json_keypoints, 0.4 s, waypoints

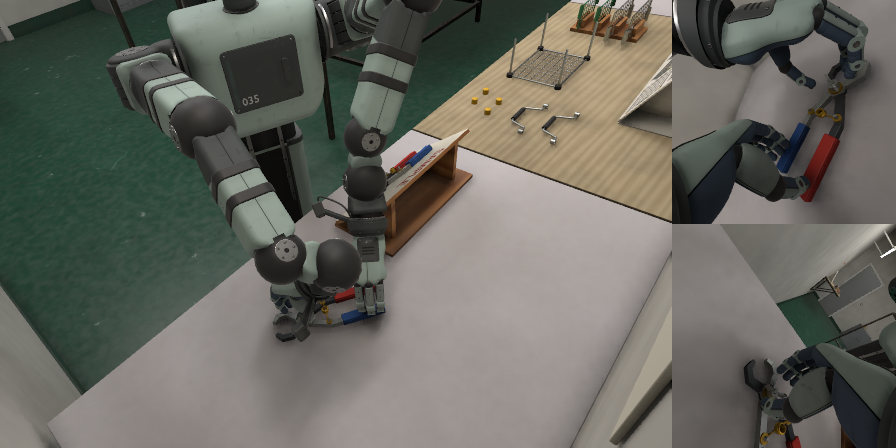R 498 -106 38, -2 1 -100, -87 -50 1, 35, tips 12 15 104, 17 63 105, 3 64 105, -10 64 102. L 508 17 26, 0 0 -100, -91 41 0, 41, tips 13 -12 104, 18 -65 105, 4 -66 105, -10 -67 102. Base. Camera 966 -157 675, -69 21 -69, 39 92 -11
{"right": {"points": [500.1, -106.6, 158.3, 522.2, -92.0, 38.1, 474.2, -119.5, 38.6], "thumb": [12.5, 15.4, 104.3], "index": [17.3, 63.1, 105.1], "middle": [3.3, 63.6, 104.7], "ring": [-10.1, 63.6, 102.4]}, "left": {"points": [507.5, 16.9, 145.5, 479.9, 29.8, 25.5, 535.9, 4.9, 25.6], "thumb": [12.8, -11.7, 104.0], "index": [18.0, -65.4, 104.7], "middle": [3.7, -65.8, 104.7], "ring": [-10.5, -66.6, 102.2]}, "base": [0.0, 0.0, 0.000]}

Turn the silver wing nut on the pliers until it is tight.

{"right": {"points": [501.2, -108.5, 149.1, 517.9, -96.3, 28.9, 480.4, -119.1, 29.4], "thumb": [12.6, 22.1, 104.3], "index": [17.3, 57.0, 105.1], "middle": [3.4, 57.5, 104.7], "ring": [-10.1, 55.7, 102.4]}, "left": {"points": [507.2, 16.8, 134.2, 474.2, 32.3, 14.8, 537.6, 4.2, 13.7], "thumb": [12.7, -11.5, 104.5], "index": [18.3, -74.6, 105.7], "middle": [3.9, -70.0, 106.3], "ring": [-10.5, -67.1, 102.2]}, "base": [0.1, 0.0, 0.000]}
